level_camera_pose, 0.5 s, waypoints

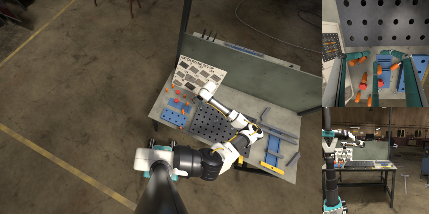R 323 1062 437, 0 100 0, -83 0 -55, 36, tips 0 -24 199, 21 12 199, -21 12 200. Base. Camera 1970, 0 93 36, 100 1 0
R581766359500600500417500445036t500500500i500500500m500500500 B500500500

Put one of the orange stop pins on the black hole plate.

R568762363500600500413500451040t500499500i501501500m498501500
